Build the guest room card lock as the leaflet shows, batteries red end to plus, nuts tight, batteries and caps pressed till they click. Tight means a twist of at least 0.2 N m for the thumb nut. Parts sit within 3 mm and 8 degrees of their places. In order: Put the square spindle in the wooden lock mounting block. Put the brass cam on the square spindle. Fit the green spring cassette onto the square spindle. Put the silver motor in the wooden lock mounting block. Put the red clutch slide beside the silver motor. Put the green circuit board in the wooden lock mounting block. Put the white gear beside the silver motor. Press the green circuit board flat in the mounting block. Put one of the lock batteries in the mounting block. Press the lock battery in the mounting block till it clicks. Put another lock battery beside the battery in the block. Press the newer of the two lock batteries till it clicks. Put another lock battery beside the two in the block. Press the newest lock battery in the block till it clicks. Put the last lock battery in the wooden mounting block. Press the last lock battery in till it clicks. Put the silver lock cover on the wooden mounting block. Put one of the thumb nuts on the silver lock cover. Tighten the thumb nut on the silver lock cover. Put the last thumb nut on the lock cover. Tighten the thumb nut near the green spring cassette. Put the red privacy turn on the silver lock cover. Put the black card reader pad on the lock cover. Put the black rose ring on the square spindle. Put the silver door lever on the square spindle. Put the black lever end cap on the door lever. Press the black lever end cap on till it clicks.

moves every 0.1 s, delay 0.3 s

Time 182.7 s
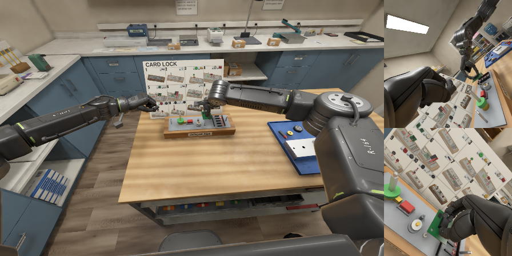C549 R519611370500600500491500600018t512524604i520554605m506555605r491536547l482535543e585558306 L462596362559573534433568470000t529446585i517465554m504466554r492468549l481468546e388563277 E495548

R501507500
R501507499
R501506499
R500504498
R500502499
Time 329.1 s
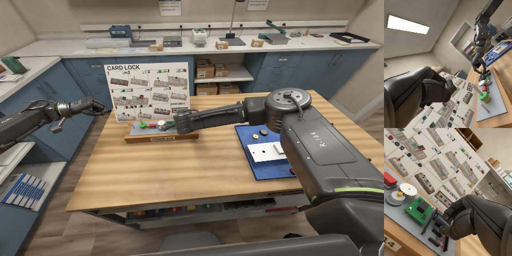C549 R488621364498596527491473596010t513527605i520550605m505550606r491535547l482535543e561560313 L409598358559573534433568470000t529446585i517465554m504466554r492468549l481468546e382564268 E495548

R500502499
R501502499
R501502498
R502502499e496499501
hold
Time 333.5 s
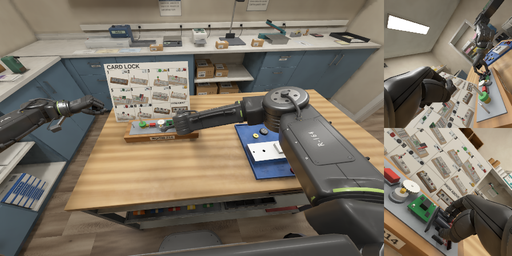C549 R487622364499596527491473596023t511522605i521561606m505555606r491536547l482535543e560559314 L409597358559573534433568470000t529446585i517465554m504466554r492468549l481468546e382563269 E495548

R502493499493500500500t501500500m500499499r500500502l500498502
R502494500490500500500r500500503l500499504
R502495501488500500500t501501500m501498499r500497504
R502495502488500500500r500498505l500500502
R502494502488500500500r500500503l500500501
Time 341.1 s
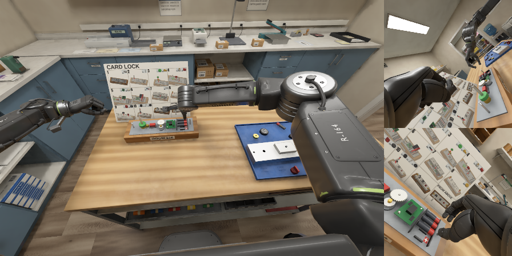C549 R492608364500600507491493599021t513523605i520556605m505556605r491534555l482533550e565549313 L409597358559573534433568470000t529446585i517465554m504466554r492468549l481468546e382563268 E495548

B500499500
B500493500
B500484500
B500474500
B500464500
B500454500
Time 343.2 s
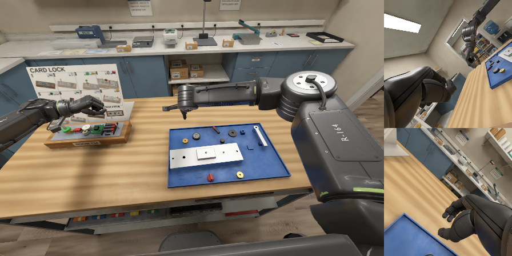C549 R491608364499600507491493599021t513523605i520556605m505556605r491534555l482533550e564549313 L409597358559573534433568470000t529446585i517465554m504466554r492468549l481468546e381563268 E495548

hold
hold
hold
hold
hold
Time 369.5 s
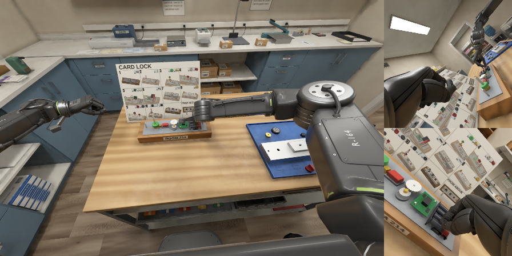C549 R505619360499600507490493599000t512537604i519542605m504541604r492535548l482535543e576553310 L409597358559573534433568470000t529446585i517465554m504466554r492468549l481468546e382563268 E495548

R501503499
hold
R501503499
R501504499t501506498i499494498m501497499r500500501
Rl500499501
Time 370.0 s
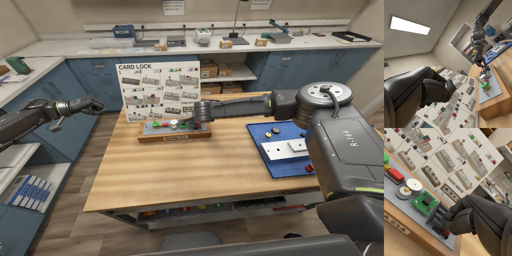C549 R505620360499600507490493599000t512537604i519542605m504541604r492536547l482535543e576554310 L409597358559573534433568470000t529446585i517465554m504466554r492468549l481468546e382563268 E495548

R501505499r500500502
R500505499l501499502
R500505499
Rr500499501
R500505498
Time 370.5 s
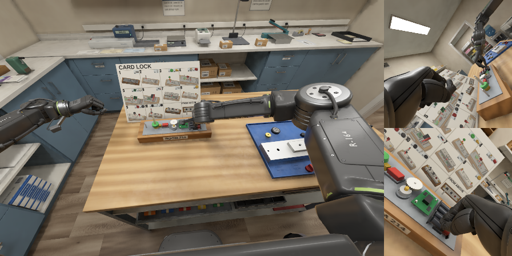C549 R505621360499600507490493599000t513535604i520540605m506541604r492536548l482534544e576554310 L409597358559573534433568470000t529446585i517465554m504466554r492468549l481468546e382563268 E495548

R501505498
R501506499
R501506499i499498499
R501506499t501509497
Rt501508497i499496498
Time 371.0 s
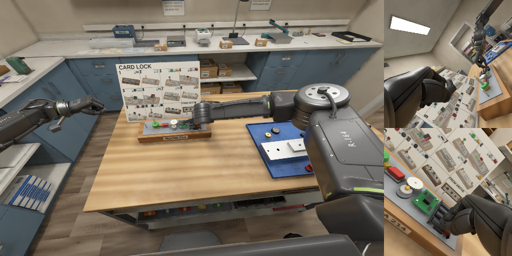C549 R505621361499600507490493599000t513535604i520540605m506540604r492535550l482534545e576555311 L409597358559573534433568470000t529446585i517465554m504466554r492468549l481468546e382563268 E495548

R501506499
hold
hold
R501505498
R501503498
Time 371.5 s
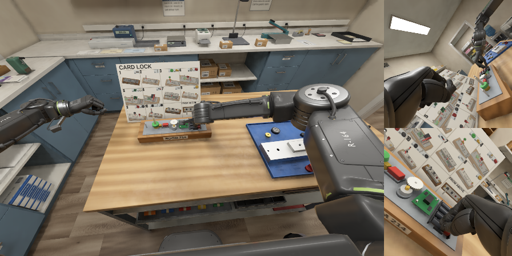C549 R505622361499600507490493599000t512534604i520538604m505539603r492535550l482534545e576555311 L409597358559573534433568470000t529446585i517465554m504466554r492468549l481468546e382564269 E495548

R501501498
R501499499i499500500
R501492499t501510497
R502486499t501511496i499498499m499497499r500501499l500500499e502490499
R502486499r500501498
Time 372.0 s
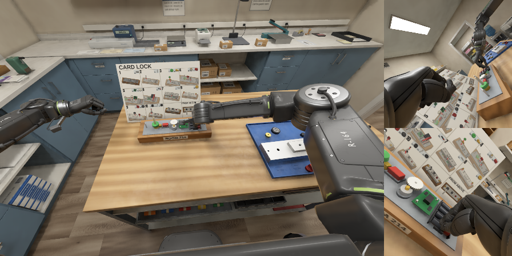C549 R505621361499600507490493599000t512534604i520538604m505540603r492535550l482534545e576555311 L409597358559573534433568470000t529446585i517465554m504466554r492468549l481468546e382563268 E495548

Rt501510497i499497499l500501499
Rl500501499
hold
Rt501508497i499498499m500497499
Rt501506498m500498499r500500501l500499501
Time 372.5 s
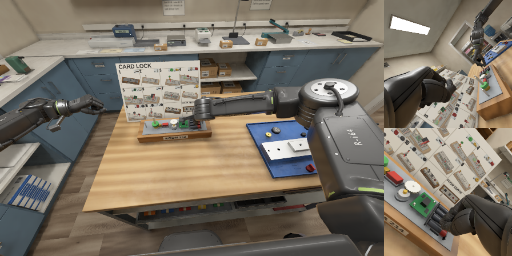C549 R505617360499600507490493599000t512535604i520540605m505540604r492536548l482535544e577551310 L409596358559573534433568470000t529446585i517465554m504466554r492468549l481468546e382563268 E495548

hold
Rr500499502l500499502
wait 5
R505492499t501505498i500501500m500500499
R510485499t501493501i502513503m501511502r500500502l501500501
R515477500t501478501i503525502m501521502l501499503
R517475500t501473500i501530500m500529500r500498503l501498503
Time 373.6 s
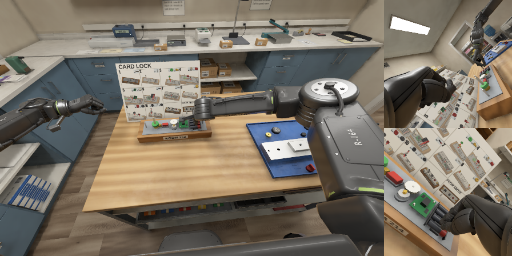C549 R505617360499600507490493599000t512535605i519540605m505541605r492535550l482534545e577551310 L409596358559573534433568470000t529446585i517465554m504466554r492468549l481468546e382563268 E495548

R515477500t500478499i500520499m500521499r500498503
R512481500i498512498l500500502
R509486499
R507489499r500501501
R505492499
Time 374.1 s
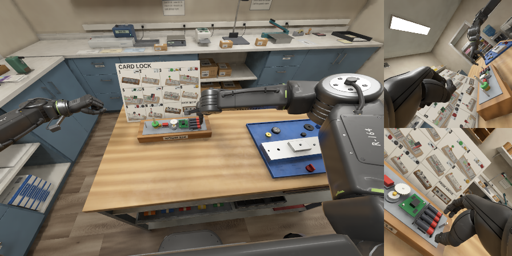C549 R510609361499600507490493599048t513509605i521569606m505570605r492533554l483532549e582548308 L409596358559573534433568470000t529446585i517465554m504466554r492468549l481468546e382563268 E495548

R503494499r500501501
hold
R502498499
hold
hold
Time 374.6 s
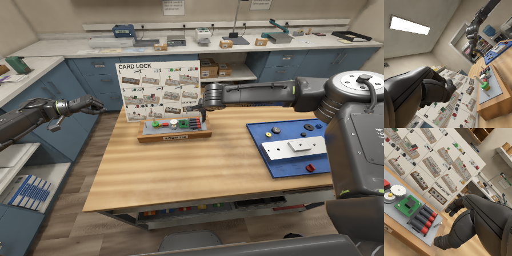C549 R512605361499600507490493599053t513506604i520572605m505572605r492534555l482533550e584546307 L409596358559573534433568470000t529446585i517465554m504466554r492468549l481468546e382563268 E495548

hold
R521499495t500496500i500504500m500505500e516497492
R540499490500499500500e533496482
R556499485499499500500
R561500482
R562501482498500500500
R562502485
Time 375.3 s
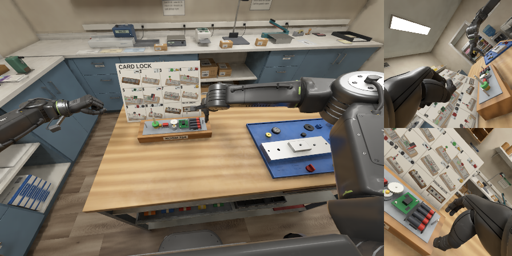C549 R517605360499600507490493599059t513504604i520575605m505575605r492534555l482533550e589545304 L409597358559573534433568470000t529446585i517465554m504466554r492468549l481468546e382563268 E495548

R562502486498499499500e542504459
R562502486e538504457
R561502486498499500500
R561502487
R561502487498500500500
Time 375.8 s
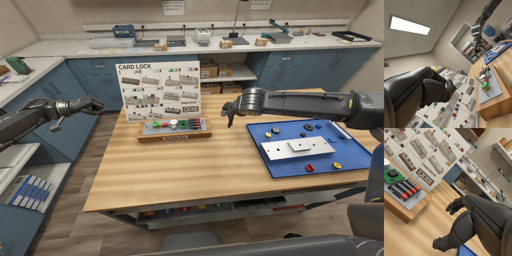C549 R541606354499600505489495599061t513503604i520576605m505577605r492534555l482533550e608547289 L409597358559573534433568470000t529446585i517465554m504466554r492468549l481468546e382563268 E495548

R561502487
R561502487498499499500
R561502486
R561501487
R562501487499500500500
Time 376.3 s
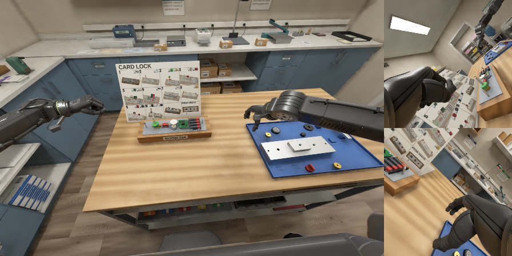C549 R566606349499600503488497599061t513503604i520576605m505577605r492534555l482533550e621550270 L409596358559573534433568470000t529446585i517465554m504466554r492468549l481468546e382563268 E495548

R562501487498500500500
R561502487
R554506487499500499500
R546510486
R541513486500499499500
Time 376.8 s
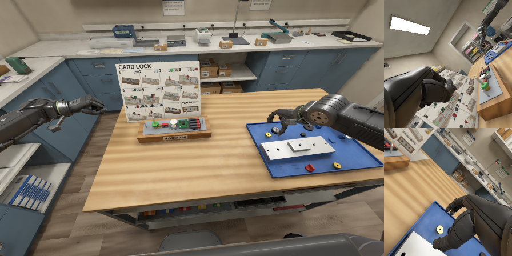C549 R591607344499600501487499599061t513503604i520576605m505577605r492534555l482533550e627555253 L409596358559573534433568470000t529446585i517465554m504466554r492468549l481468546e382563268 E495548

R540515485
R540515484e500508482
R538516483
R528516487
R516517491
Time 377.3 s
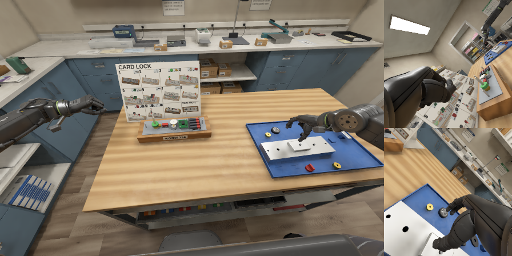C549 R609611339500600500487500599061t513503604i520576605m505577605r492534555l482533550e629558243 L409596358559573534433568470000t529446585i517465554m504466554r492468549l481468546e382563269 E495548

R506514496
R501511498
R499507499
R498506499
hold
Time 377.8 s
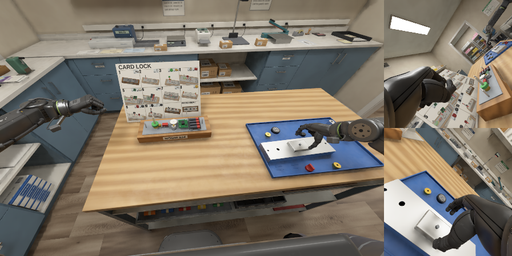C549 R621618334500600500486500599061t513503604i520576605m505577605r492534555l482533550e628560238 L409596358559573534433568470000t529446585i517465554m504466554r492468549l481468546e381563269 E495548

R499502499
hold
hold
hold
hold
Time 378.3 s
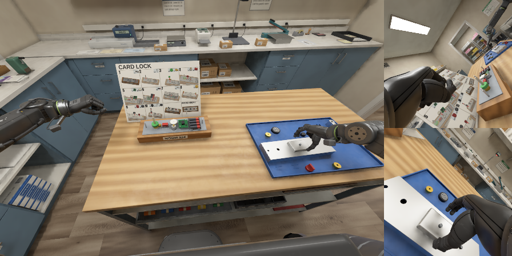C549 R620620334500600500486500599061t513503604i520576605m505577605r492534555l482533550e629560239 L409596358559573534433568470000t529446585i517465554m504466554r492468549l481468546e381563269 E495548

hold
R499499499
R498499499
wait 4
R500502498
R501505497
R501507497
R501508498
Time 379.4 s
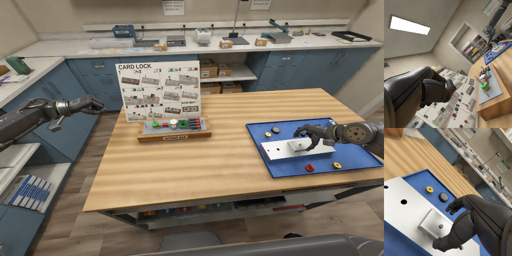C549 R620620334500600500486500599061t513503604i520576605m505577605r492534555l482533550e629560239 L409596358559573534433568470000t529446585i517465554m504466554r492468549l481468546e382563269 E495548

R500507499
R500507499
R500506499
R500506499
R500504499
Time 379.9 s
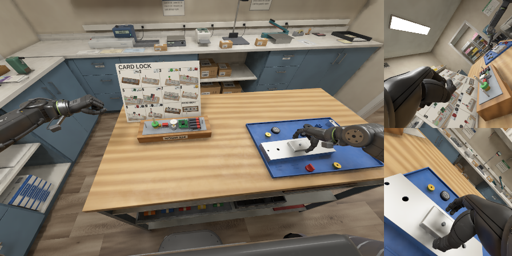C549 R620623334500600500486500599061t513503604i520576605m505577605r492534555l482533550e629560239 L409596358559573534433568470000t529446585i517465554m504466554r492468549l481468546e382563269 E495548

R500503499
hold
R500501498
hold
hold
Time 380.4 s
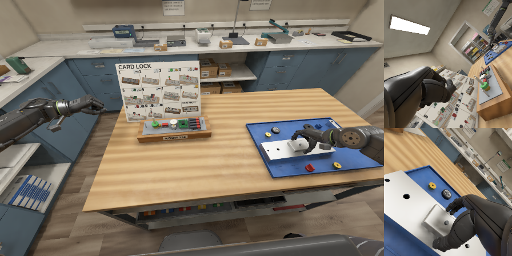C549 R620626334500600500486500599061t513503604i520576605m505577605r492534555l482533550e629559240 L409596358559573534433568470000t529446585i517465554m504466554r492468549l481468546e382563269 E495548

R500500499
hold
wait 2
Rt500506500i500495500m500495500
hold
Rm500495500
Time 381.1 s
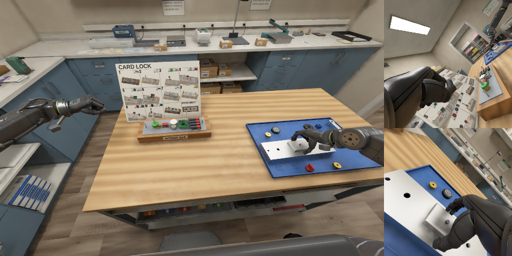C549 R620626333500600500486500599061t513503604i520576605m505577605r492534555l482533550e629559240 L409596358559573534433568470000t529446585i517465554m504466554r492468549l481468546e382563269 E495548

Rt500505500i500495500m500495500
Rt500505500m500495500
Ri500499500m500495500
Rt500504500i500498500m500498500
Rt501514499i500494500m500494499r500500498l500500499
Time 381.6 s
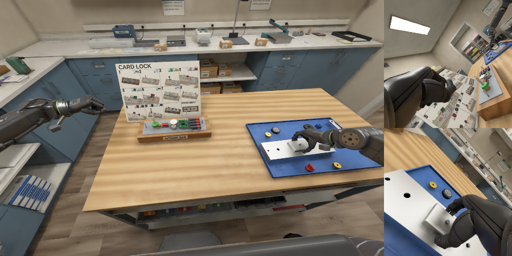C549 R620626333500600500486500599048t513509604i520570605m505570605r492534555l482533550e629559240 L409596358559573534433568470000t529446585i517465554m504466554r492468549l481468546e382563269 E495548

Rt501523496i499489499m500490497l500500498
Rt502524495i499488499m499488497r500500497
Rt502524495i499486498m499486497l501500498
Rr500500498l501500498
Rr500500498
Rt502524494m500487497r500500498l500500498
hold
Rr500500498l500500498
hold
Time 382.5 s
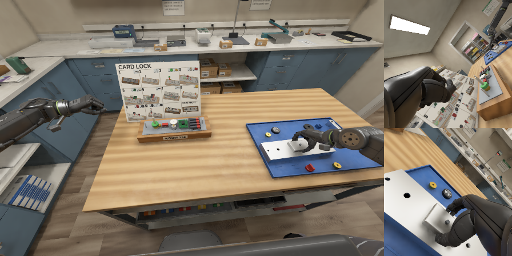C549 R620626333500600500486500599045t513512605i520569605m505569605r492534551l483533546e629559240 L409596358559573534433568470000t529446585i517465554m504466554r492468549l481468546e382563269 E495548

R500498499
R500497499r500501498l500501499
R500496499
hold
R500495499
R499494499
R499493499r499501499l500501500
R499492498
R500492499
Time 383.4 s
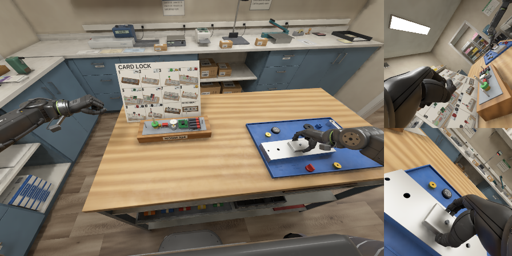C549 R620626333500600500486500599045t513512604i520569605m505569605r492535548l482534543e628559239 L409596358559573534433568470000t529446585i517465554m504466554r492468549l481468546e381563268 E495548

R500492499
R500490499
R500490499
R499489499
R499489499
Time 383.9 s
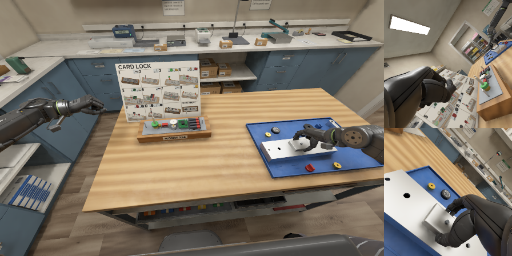C549 R621624333500600500486500599045t513512604i520569605m505569605r491535547l482535543e628559239 L409596358559573534433568470000t529446585i517465554m504466554r492468549l481468546e381563268 E495548

R499489498
R499490498
R499490498
R499490499
R499491499
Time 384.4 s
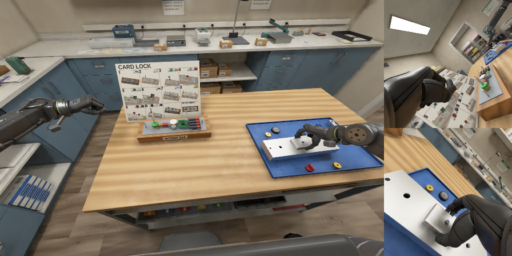C549 R621621333500600500486500599045t513512604i520569605m505569605r491535547l482535543e628559238 L409596358559573534433568470000t529446585i517465554m504466554r492468549l481468546e381563268 E495548

R499494499
hold
hold
R491491501
R483484503
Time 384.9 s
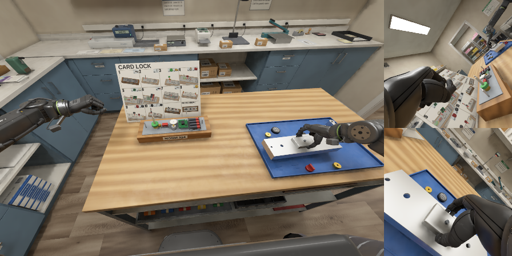C549 R621619333500600500486500599045t513512604i520569605m505569605r491535547l482535543e628559237 L409596358559573534433568470000t529446585i517465554m504466554r492468549l481468546e381563268 E495548

R475479505500501500500
R472479505
R472480506
R472480507
R472480508
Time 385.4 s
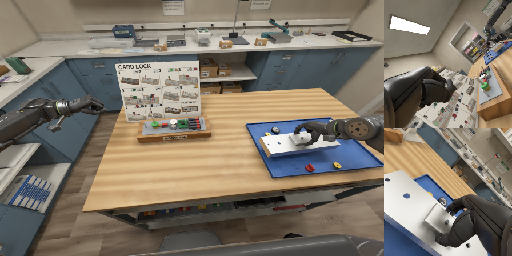C549 R616615335500600500487500599045t513511604i520569605m505569605r491535547l482535543e628559238 L409596358559573534433568470000t529446585i517465554m504466554r492468549l481468546e381563268 E495548

R472480508
R467481509
R461482511500500501500
R456484512
R454486513500501501500
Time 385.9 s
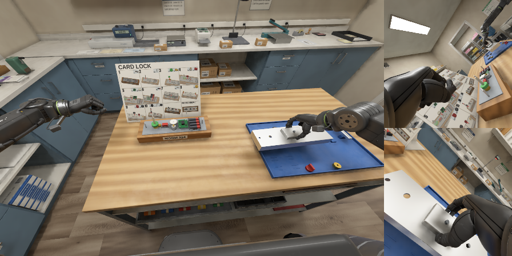C549 R606609338500600500487500599045t513511604i520569605m505569605r491535547l482535543e628558242 L409596358559573534433568470000t529446585i517465554m504466554r492468549l481468546e381563268 E495548

R454487513e493488534
R454488513e491486535
R454488513e489484537 Le501498503
R453487513
R454486514500501500500
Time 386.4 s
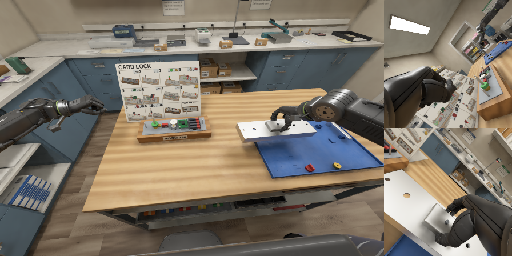C549 R589603343499600499488501599045t513512604i520569605m505569605r491535547l482535543e627555253 L409596358559573534433568470000t529446585i517465554m504466554r492468549l481468546e381563268 E495548

R456486513
R455486513
R454486512
R454486511
R454487510
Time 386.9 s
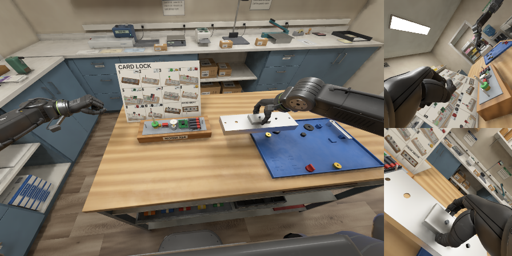C549 R571599349499600499489501599045t513512604i520569605m505569605r491535547l482535543e622548268 L409596358559573534433568470000t529446585i517465554m504466554r492468549l481468546e381562268 E495548

R452490509
R449493508e468487537
R447495507e465487537
R445495506e462488536
R445494506e460490534
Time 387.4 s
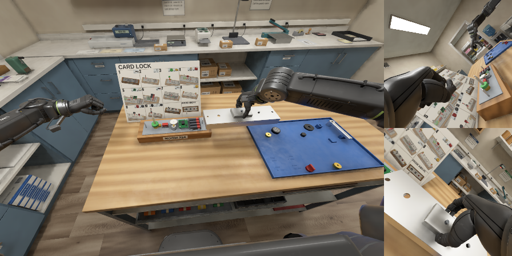C549 R550595355499600499489501599045t513512604i520569605m505569605r491535547l482535543e613543282 L409596358559573534433568470000t529446585i517465554m504466554r492468549l481468546e381562268 E495548

R444493505e458492532
R445492505501501501500e456492530
R447491505e456493527
R447492505e454494525
R447493506e452496523
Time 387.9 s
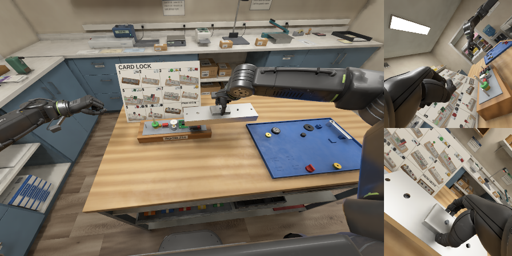C549 R530594358499600499489501599045t513512604i520569605m505569605r491535547l482535543e599539296 L409597358559573534433568470000t529446585i517465554m504466554r492468549l481468546e382563268 E495548

R446494506e450498521
R446495506t500525495r500501500l500501499e449500518
R445496506e447501516
R446497505e447502513
R454497504e453503510
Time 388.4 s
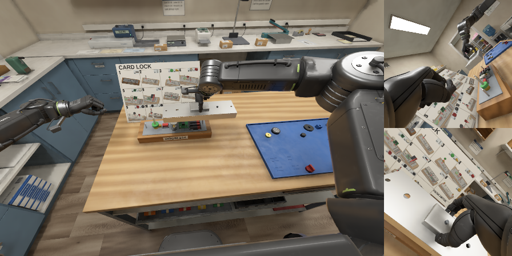C549 R506592361499600499490501600044t513512604i520569605m505569605r491535547l482535543e580537306 L409597357559573534433568470000t529446585i517465554m504466554r492468549l481468546e382563268 E495548

R464498502e462504506
R471499501e469504504
R475499500t503525494e472504503
R481500500e477504502
R487501500e484504501
